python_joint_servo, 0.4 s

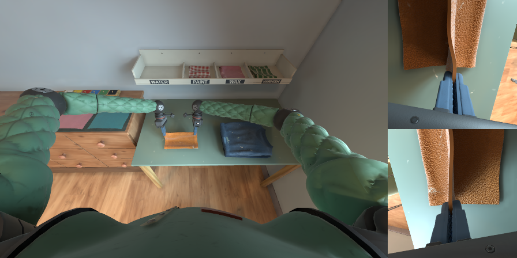R joints 62 24 -91 81 91 -82 -39, 705 -6 836, -43 10 -90, 90 10 -42, 3. L joints 76 39 -113 87 104 -70 -51, 700 220 836, -42 -11 -90, -90 9 42, 3. Torso joints 869. Base. Head 0 52. Camera 143 2 1620, 61 0 -79, 0 -100 0
right.servo_j([1.087, 0.420, -1.592, 1.417, 1.590, -1.434, -0.680])
right.gripper.move(0.003)
left.servo_j([1.332, 0.682, -1.971, 1.520, 1.819, -1.229, -0.897])
left.gripper.move(0.003)
torso.move(0.869)
base.move(0.000, 0.000, 0.000)
head.move(0.000, 0.906)

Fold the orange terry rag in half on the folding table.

right.servo_j([1.071, 0.367, -1.583, 1.286, 1.640, -1.483, -0.755])
right.gripper.move(0.000)
left.servo_j([1.293, 0.626, -1.951, 1.390, 1.888, -1.303, -0.973])
left.gripper.move(0.000)
